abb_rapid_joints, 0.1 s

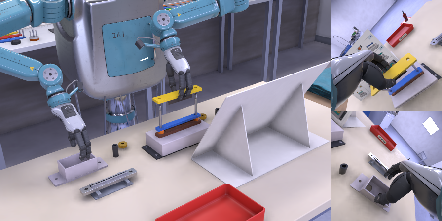R joints 69 82 -100 131 23 -51 76, 377 -334 79, 0 0 -100, 100 -1 0, 67, tips 15 6 124, 24 87 125, 6 87 125. L joints 95 14 -101 117 49 -89 106, 418 -1 181, 0 0 -100, -100 1 0, 29, tips 15 -23 124, 24 -67 125, 7 -67 125. Torso joints 380. Base. Camera 1396 -706 713, -75 50 -44, 57 82 -3
T_ROB_R: MoveAbsJ [68.5,82.5,-99.5,130.8,23.3,-50.6,76.2], vmax, fine, tool0;
T_ROB_R: g_MoveTo 66.8;
T_ROB_R: Set_thumb [15.4,5.7,124.3];
T_ROB_R: Set_index [24.0,87.4,125.2];
T_ROB_R: Set_middle [6.2,87.4,125.3];
T_ROB_L: MoveAbsJ [94.8,14.3,-101.3,116.7,49.1,-89.3,105.9], vmax, fine, tool0;
T_ROB_L: g_MoveTo 28.9;
T_ROB_L: Set_thumb [15.0,-22.7,124.3];
T_ROB_L: Set_index [24.1,-66.7,125.4];
T_ROB_L: Set_middle [6.5,-66.6,125.2];
Set_torso [380.2];
Set_base [0.0,0.0,0.0];

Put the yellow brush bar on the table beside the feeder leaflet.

T_ROB_R: MoveAbsJ [74.3,77.1,-99.5,135.7,27.5,-60.9,78.3], vmax, fine, tool0;
T_ROB_R: g_MoveTo 67.5;
T_ROB_R: Set_thumb [15.6,5.5,124.3];
T_ROB_R: Set_index [24.0,87.3,125.2];
T_ROB_R: Set_middle [6.1,87.7,125.3];
T_ROB_L: MoveAbsJ [95.8,15.3,-100.1,117.6,50.6,-89.9,105.1], vmax, fine, tool0;
T_ROB_L: g_MoveTo 14.0;
T_ROB_L: Set_thumb [16.0,-38.3,121.3];
T_ROB_L: Set_index [23.2,-59.0,123.3];
T_ROB_L: Set_middle [6.1,-58.6,122.2];
Set_torso [381.9];
